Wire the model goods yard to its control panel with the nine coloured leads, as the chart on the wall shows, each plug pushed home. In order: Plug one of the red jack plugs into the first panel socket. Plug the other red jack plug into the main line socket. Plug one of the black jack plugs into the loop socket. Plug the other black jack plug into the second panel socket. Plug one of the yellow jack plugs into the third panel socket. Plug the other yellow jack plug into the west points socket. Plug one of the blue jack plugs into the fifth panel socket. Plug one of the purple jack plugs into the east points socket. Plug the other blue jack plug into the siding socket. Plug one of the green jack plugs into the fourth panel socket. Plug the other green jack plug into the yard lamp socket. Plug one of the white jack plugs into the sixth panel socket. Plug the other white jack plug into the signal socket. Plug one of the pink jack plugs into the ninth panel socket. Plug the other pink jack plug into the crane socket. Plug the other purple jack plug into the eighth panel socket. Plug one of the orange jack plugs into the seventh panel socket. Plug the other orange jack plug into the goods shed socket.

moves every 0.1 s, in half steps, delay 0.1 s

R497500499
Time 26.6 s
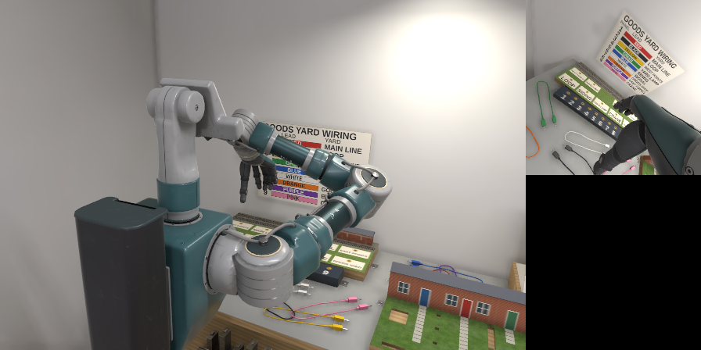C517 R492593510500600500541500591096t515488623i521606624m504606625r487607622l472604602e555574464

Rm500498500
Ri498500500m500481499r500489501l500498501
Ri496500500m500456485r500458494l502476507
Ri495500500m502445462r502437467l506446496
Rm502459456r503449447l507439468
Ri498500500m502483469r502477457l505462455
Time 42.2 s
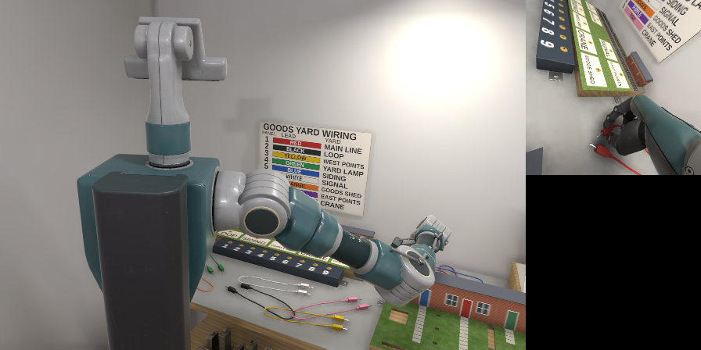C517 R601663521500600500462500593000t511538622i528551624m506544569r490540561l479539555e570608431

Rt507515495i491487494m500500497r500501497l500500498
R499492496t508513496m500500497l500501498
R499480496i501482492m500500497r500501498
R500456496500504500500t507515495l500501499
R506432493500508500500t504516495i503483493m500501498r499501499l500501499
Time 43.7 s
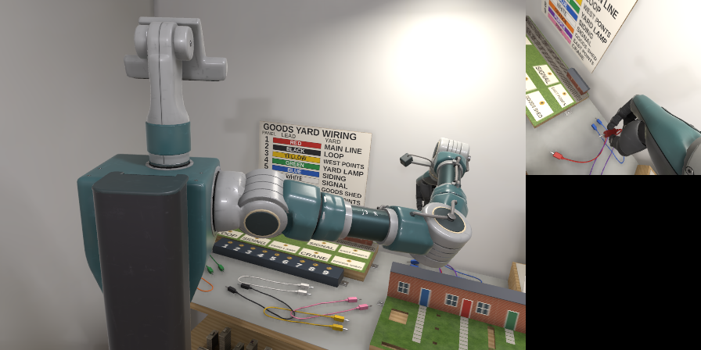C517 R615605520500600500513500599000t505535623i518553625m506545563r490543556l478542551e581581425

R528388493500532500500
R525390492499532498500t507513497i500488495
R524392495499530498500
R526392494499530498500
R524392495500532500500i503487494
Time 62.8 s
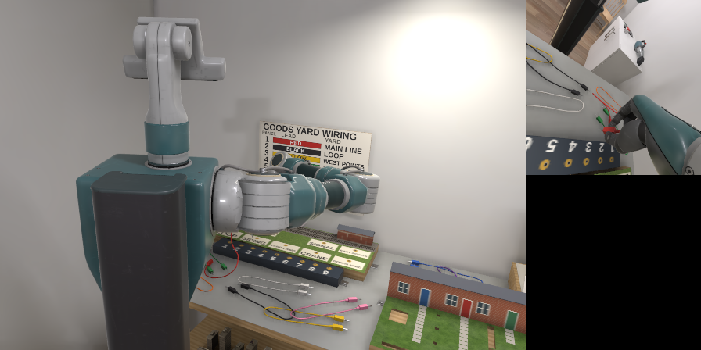C517 R489633540481596521425500434000t515536624i516557625m507545562r490543556l478542551e555580479

R449512578536500531500t503528488i505473487
R452526570536500531500
R458542557533500528500t504528488
R470556540526500522500
R481558523518500514500
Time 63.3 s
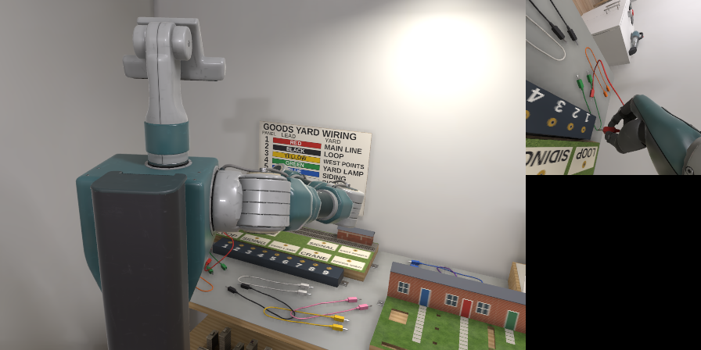C517 R476639560457576548426500433000t515537624i517557626m507545563r490543556l478542551e547590482

R490546506512500508500t504524490i504476489
R493526498t503521491i503478490m500500499
R497512497t503513496i502487495
hold
Rt502513496
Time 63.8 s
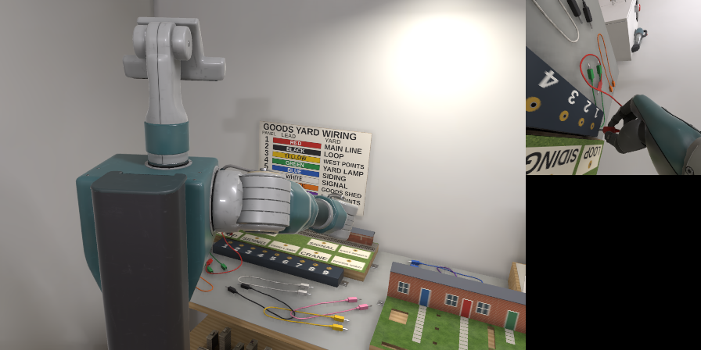C517 R474647562453570553426500433000t516536624i517558626m507545562r490543556l478542551e543598481

hold
hold
hold
hold
hold
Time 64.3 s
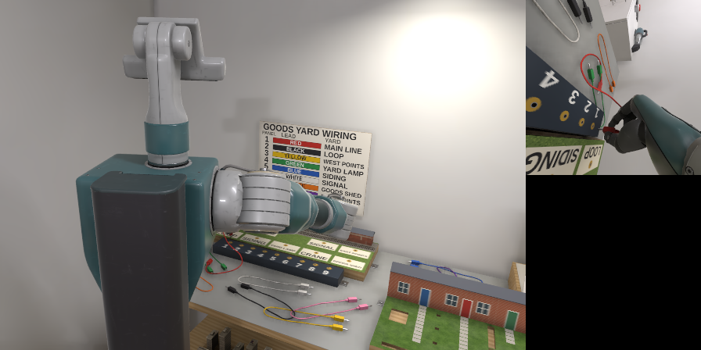C517 R474647562453570553426500433001t516536625i516557625m507545562r490543556l478542551e543598481

R502506495494500507500i502488496m500500501
R506514493490500513500
R502516495491500510500t501512496i501489496
R495510498t501511496i501489496
R491506499e492498507
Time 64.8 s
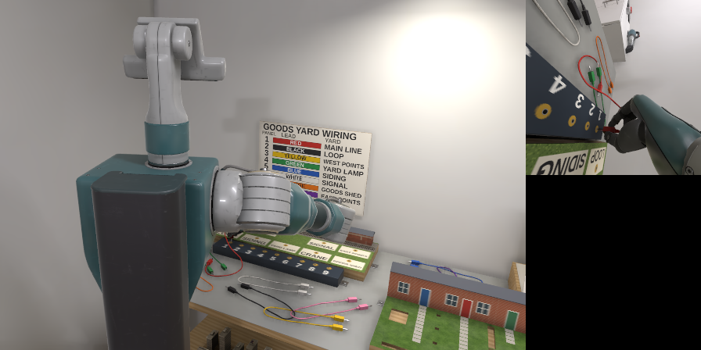C517 R474650561448570549426492433000t516536624i516558626m507545563r490543556l478542551e542600481

R494506500
R496502501i502490497
R494500500
R494500500t501510497
R494500500
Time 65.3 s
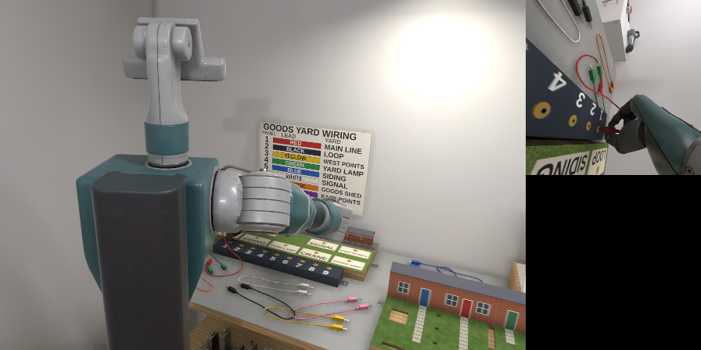C517 R473651562448570549426492433001t516536624i517558626m507545563r490543556l478542551e540600482

R499502496
R504502494
R504502494
hold
hold
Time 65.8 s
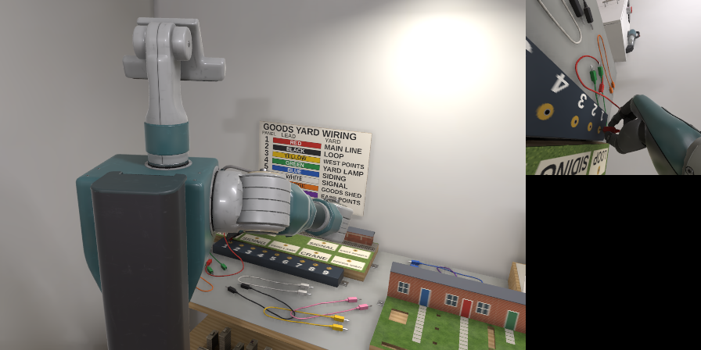C517 R474652561448570549426492433001t516536624i517558626m507545563r490543556l478542551e541601482

R500506500
R501512502
R501516502t503513496i502486495
R502518499t503515495i502484494
R502518499t504517494i503481492
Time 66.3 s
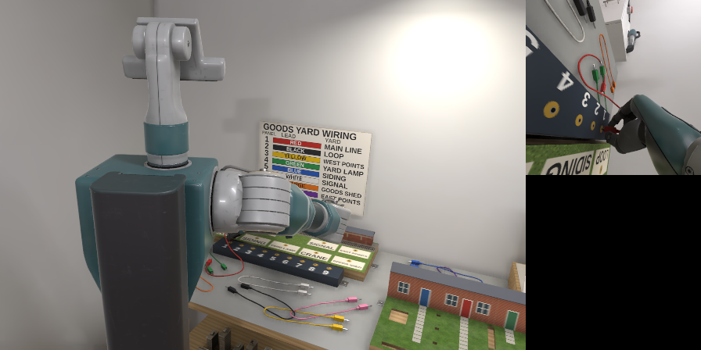C517 R474653562448570549426492433000t515537624i516558626m507545563r490543556l478542551e539601482

R501520497t504519493i503479491
R501520497t505521492i504477490
Rt506522491i505476489
hold
hold
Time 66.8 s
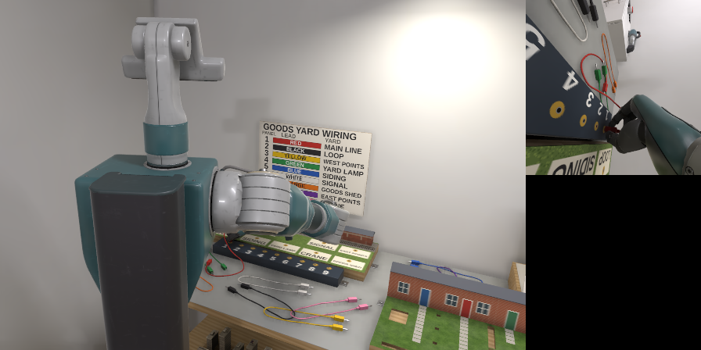C517 R474655562448570549426492433000t514538624i516558626m507545563r490543556l478542551e538602482

hold
R501512497
R501516497
R501516497
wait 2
R501510497t503511497i502487496
R501504497t500499500i500499500
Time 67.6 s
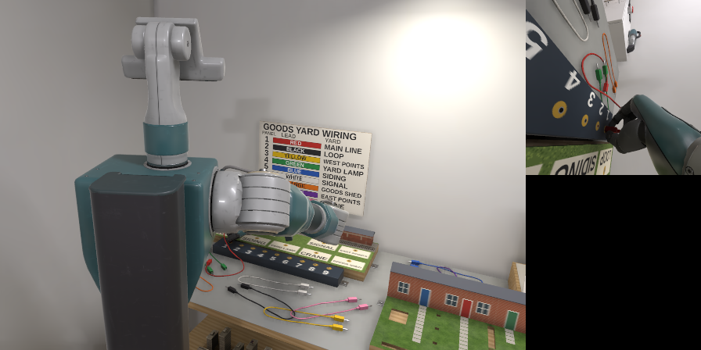C517 R474655562447570549426492433000t514538624i516559626m507545563r490543556l478542551e538602483

Ri500501500
Rt500498500i500501500
Rt501498500i500501499
Rt501497500i500501499
Rt501493500i500505499m500498503r500498503l500499503
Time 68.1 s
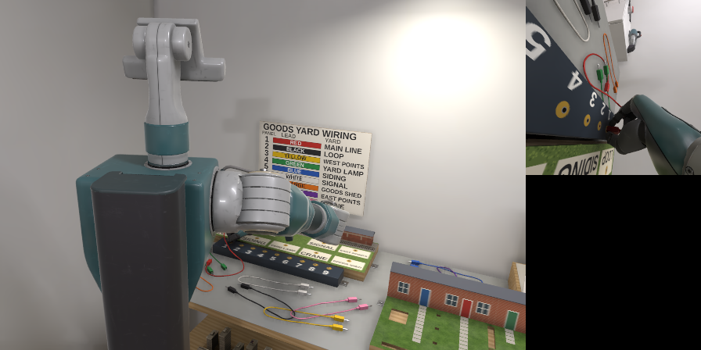C517 R474656562448570549426492433003t514536624i515562626m507545563r490543556l478542551e538602482

Rt501493500i500506499m500499504r500497504
Ri500503500m500499508r500498506l501498506
Rt501496500
R500494496t500498501m499501504l500500503
R505486490t500499501m499500502r500500502l500500502
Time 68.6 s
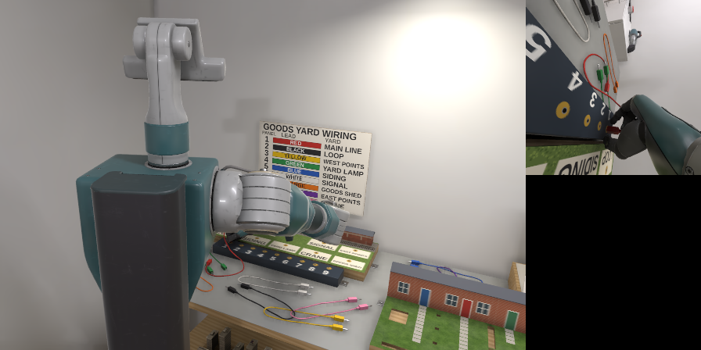C517 R474656562448570549426492433012t515528624i515567625m507543570r490540562l479540556e539602482

R512474482m500500502r500500502l500500502
R519462471499502498500m500500502r500500502l501499502e543480479
R514448464499510496500m500500502r500500502e557472471
R498436462495520493500e558466468
R478438461489530489500r500500501e550460474
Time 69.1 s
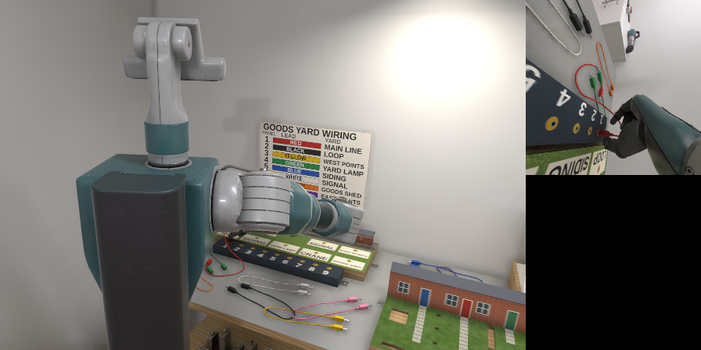C517 R478648557451571550424493436013t515527625i515567625m506544573r490540565l479539559e548598477

R463446465487538488500e537454485
R455462468482544488500
R455478473480548488500
R456492474481548490500
R456502474480548493500
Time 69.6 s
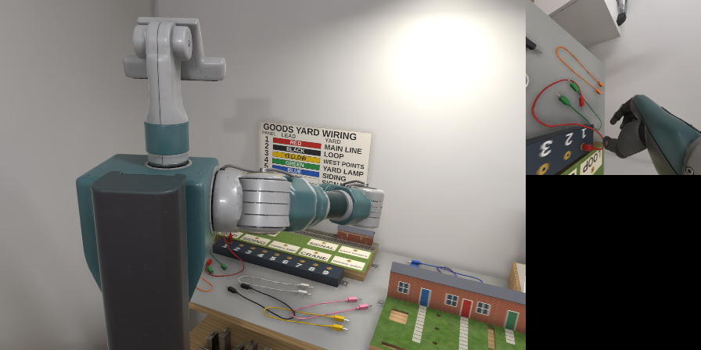C517 R471636549479582553405496468013t515527625i515567625m506543574r490540566l479539560e557586474

R456514474479550495500
R456532474477550496500
R459548477480546497500
R464560480485538500500
R474556484489528500500
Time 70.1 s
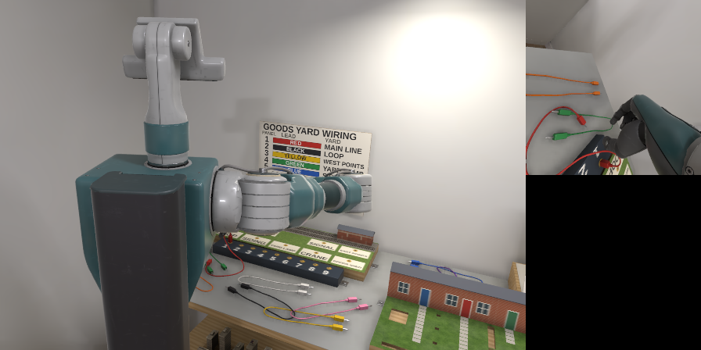C517 R460643542504592540401499511013t515527625i515567625m506543574r490540566l479539560e551582481

R485540489494516500500
R493522494496508501500
hold
hold
hold
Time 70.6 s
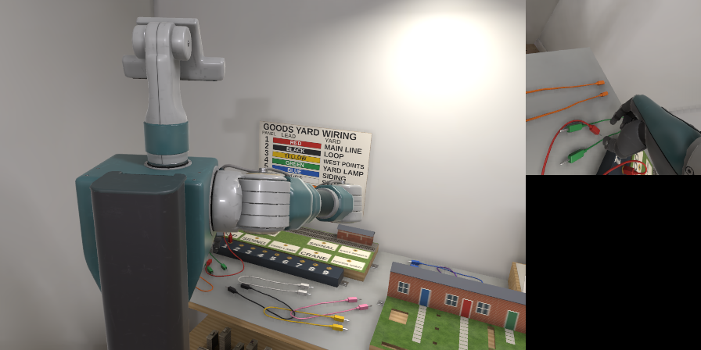C517 R457653540508594533403500526013t515527625i515567625m506543574r490540566l479539560e548589482

R498508494511500496500
R496520489525498492500
R495532483539498489500
R496536484549498487500
R497536486545498489500
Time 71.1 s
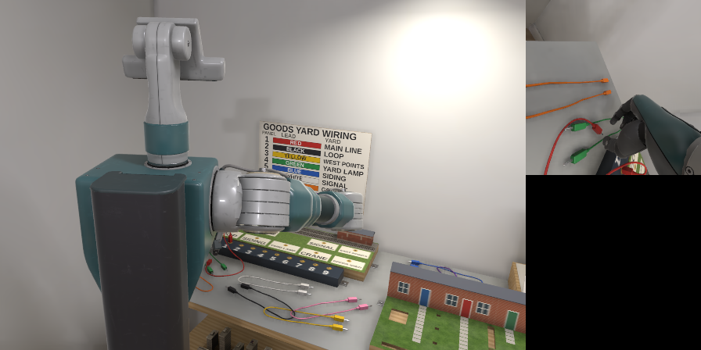C517 R457656539512587548403500525013t515527625i515567625m506543574r490540566l479539560e548595479

R496532489535498491500
R498524494521498494500
R499516498
R500508500
hold
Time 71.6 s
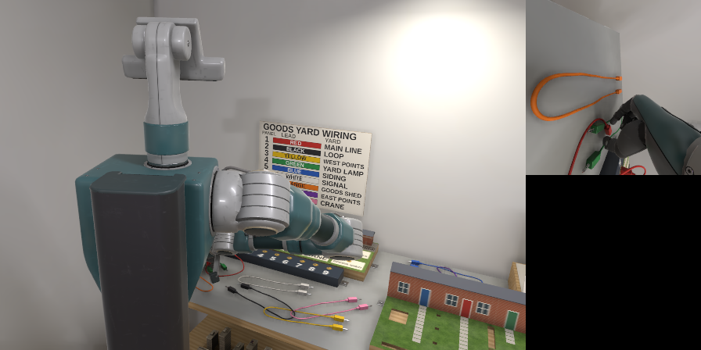C517 R457663538517571569403500523013t515527625i515567625m506543574r490540566l479539560e547609471

hold
hold
R499502498t500503500i499499500
Rt500506500i500495500
hold
